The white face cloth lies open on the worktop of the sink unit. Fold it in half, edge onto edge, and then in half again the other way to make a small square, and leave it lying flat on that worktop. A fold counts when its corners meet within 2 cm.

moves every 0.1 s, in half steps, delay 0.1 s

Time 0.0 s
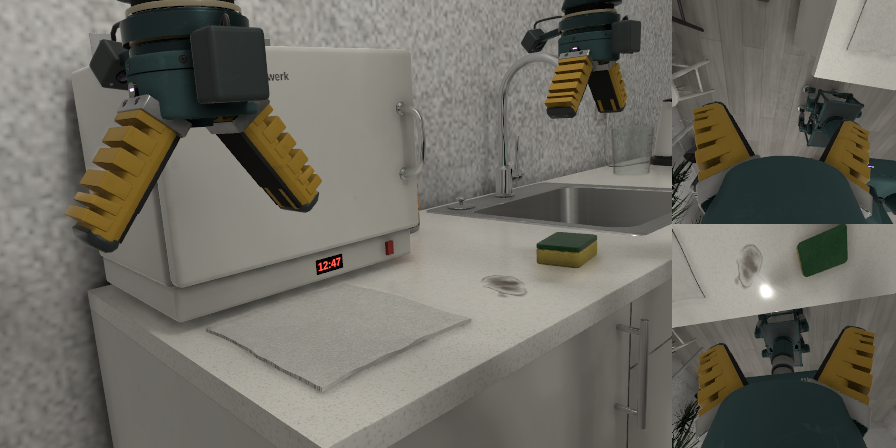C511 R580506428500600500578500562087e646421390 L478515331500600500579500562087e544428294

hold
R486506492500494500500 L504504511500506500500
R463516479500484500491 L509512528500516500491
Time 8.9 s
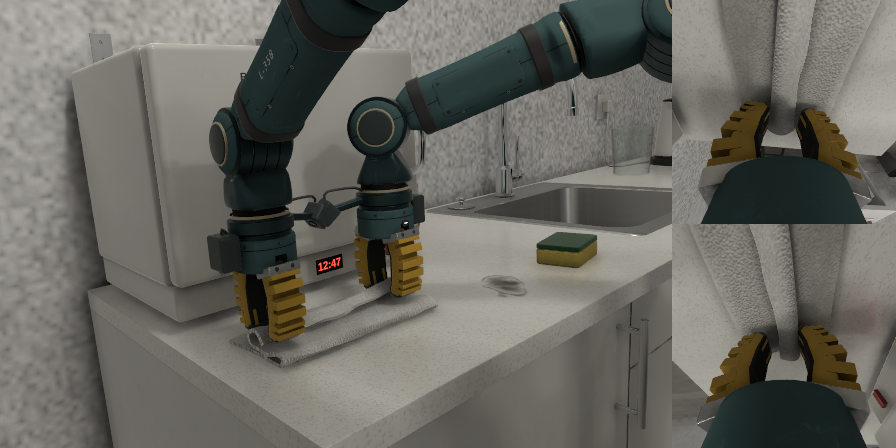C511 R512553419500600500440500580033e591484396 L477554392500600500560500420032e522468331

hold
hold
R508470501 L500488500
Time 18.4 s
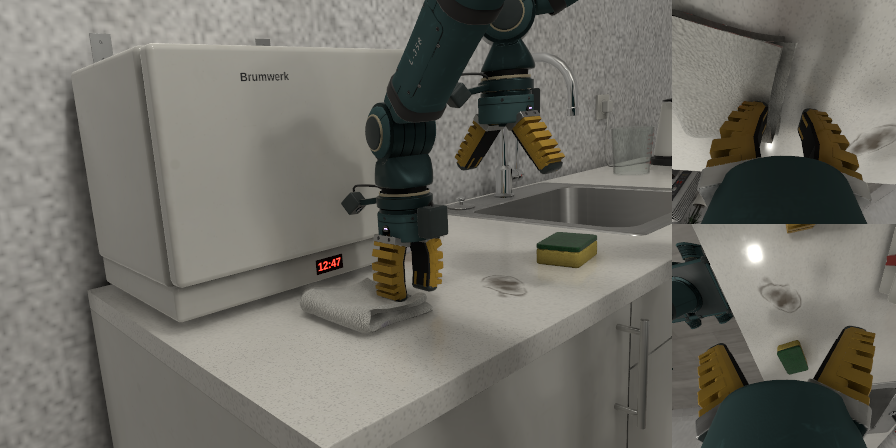C511 R555522434500600500440500580087e629440408 L519555419500600500580500560036e546457356

L498498499
L497472497
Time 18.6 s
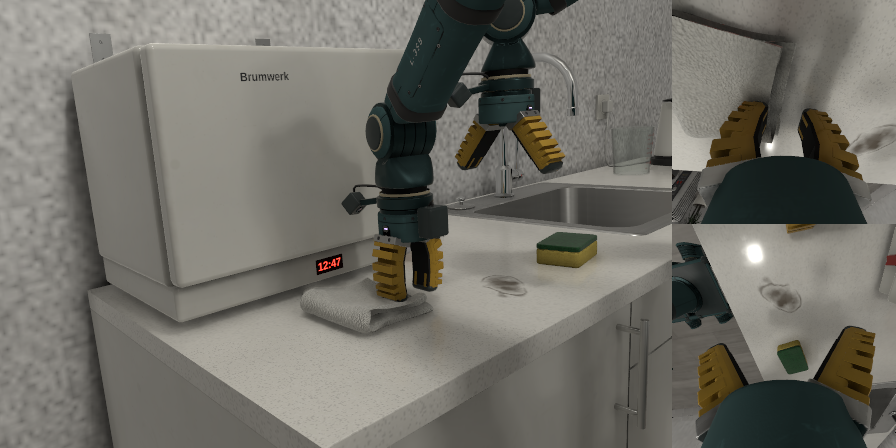C511 R555522434500600500440499580087e629440408 L519555419500600500580500560036e546457356

L497444492
L491422481
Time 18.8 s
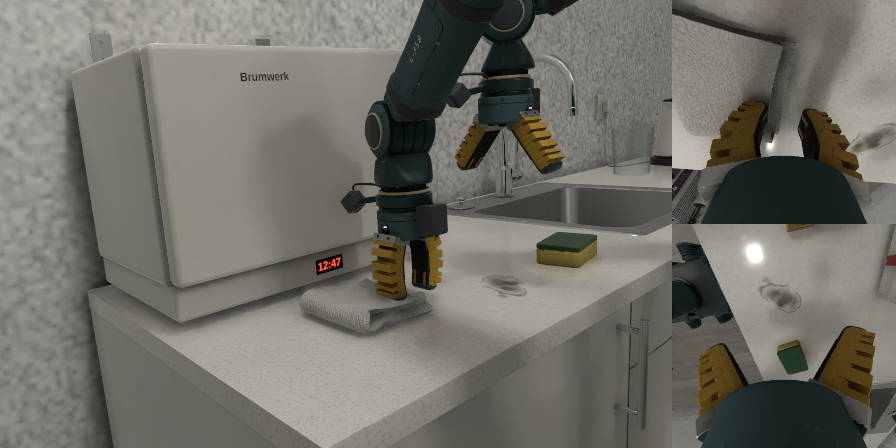C511 R555522434500600500440500580087e629440408 L518553418501600500580500560036e546456355

L486416468
L476416455
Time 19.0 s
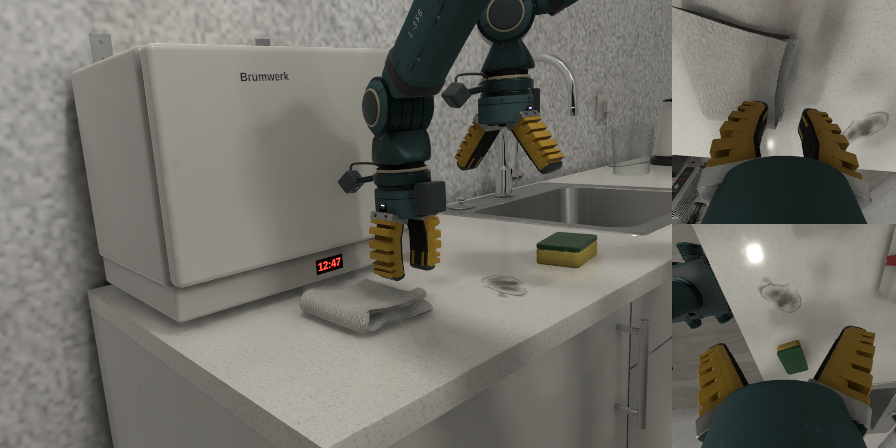C511 R555522434500600500440500580087e629440408 L518545417500600500580500560036e547451352

L471424443
L466434434
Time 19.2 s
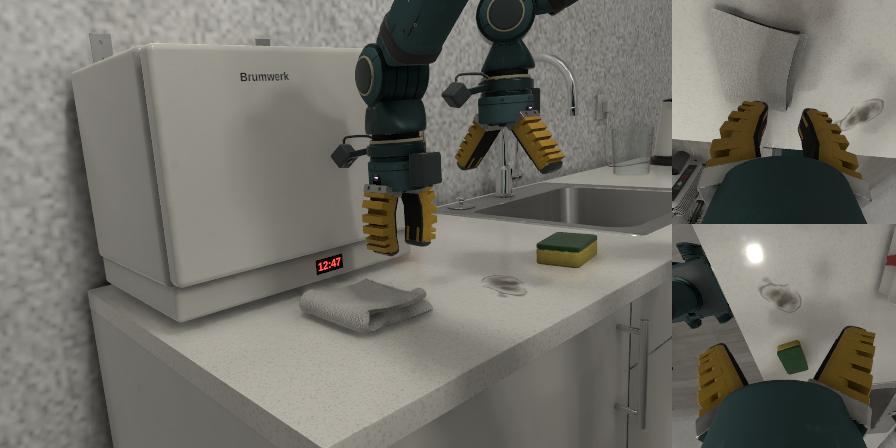C511 R555522434500600500440500580087e629440408 L516536413500600500580500560036e547445346

L464446429
L461458426
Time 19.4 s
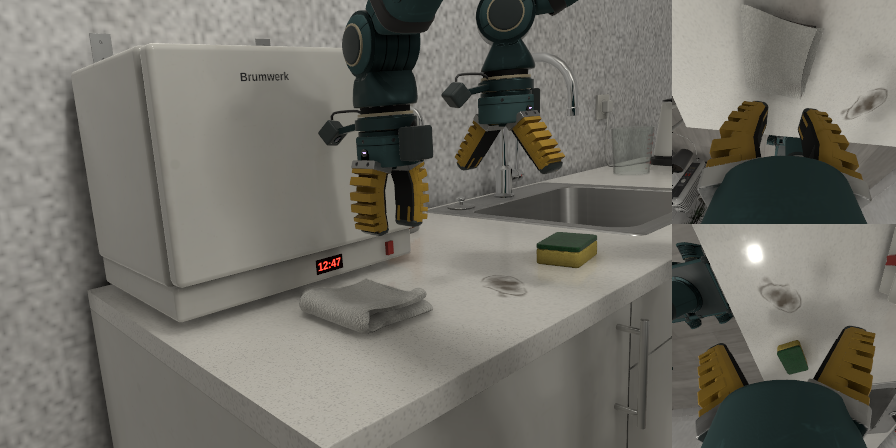C511 R555522434500600500440500580087e629440408 L512529406500600500580500560036e547440340

L461466426
L465476432
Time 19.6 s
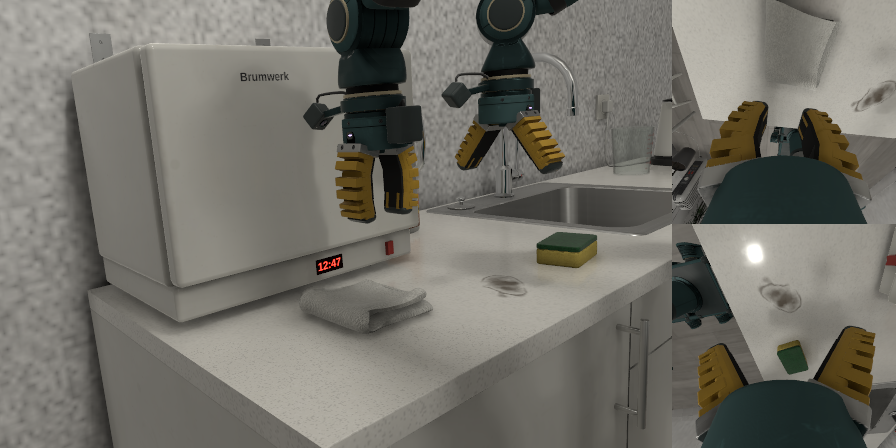C511 R555522434500600500440500580087e629440408 L508524398500600500580500560036e546437334

L473484447
L486494472
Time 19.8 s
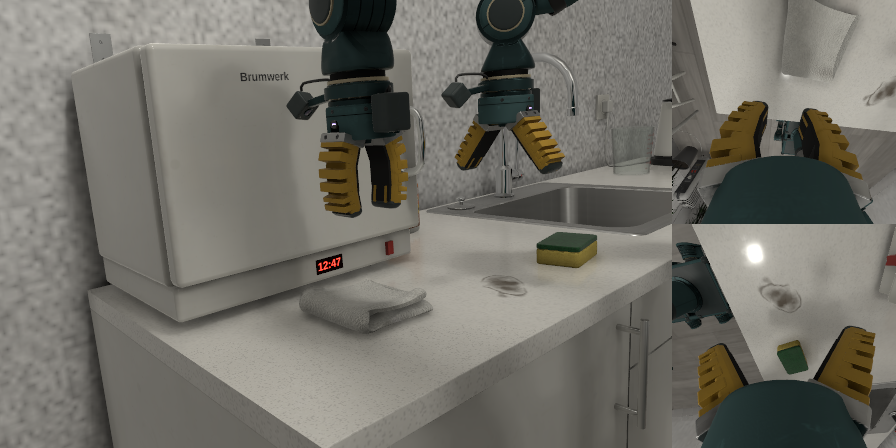C511 R555522434500600500440500580087e629440408 L504522391500600500580500560036e546434328

hold
hold
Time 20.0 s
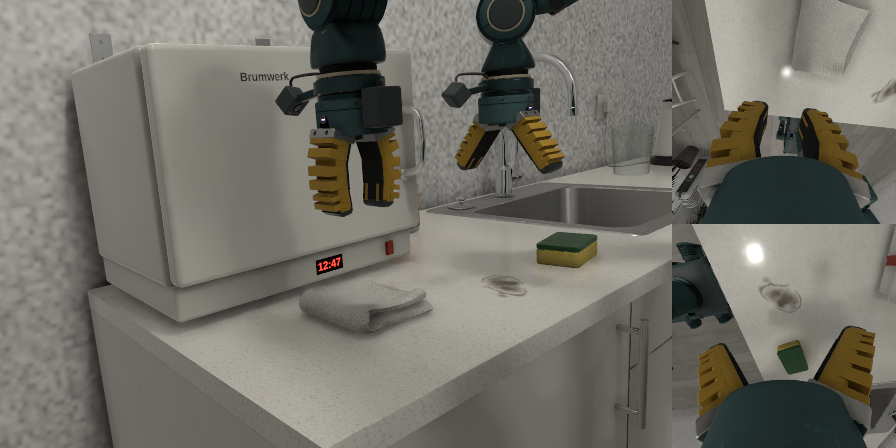C511 R555522434500600500440500580087e629440408 L502521387501600500580500560036e545433326

hold
L498500499
hold
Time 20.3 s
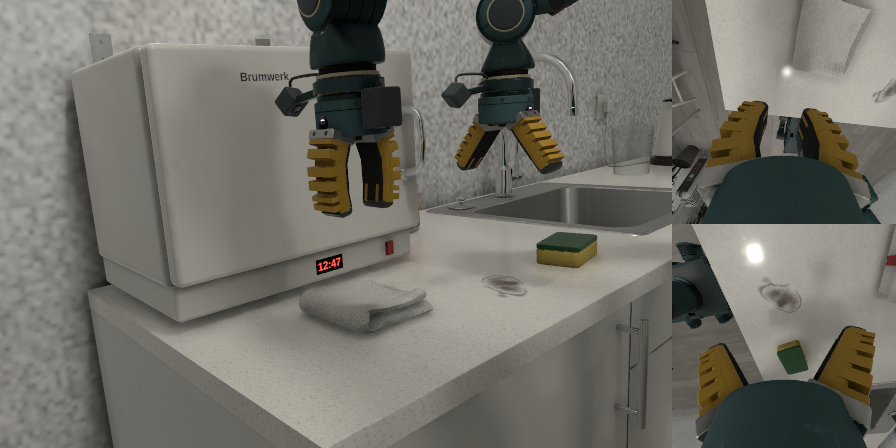C511 R555522434500600500440500580087e629440408 L502521387501600500580500560036e545433326

L500500500
hold
